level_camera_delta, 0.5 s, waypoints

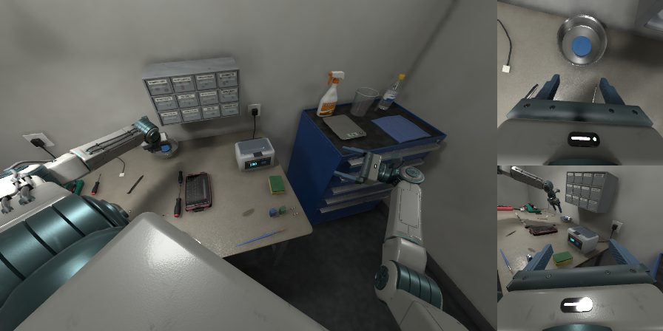R 357 506 482, -87 8 49, 46 -25 85, 110. L -439 616 675, -18 88 45, 93 0 37, 78. Camera 750, 0 74 67, 100 0 0

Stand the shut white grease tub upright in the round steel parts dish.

done
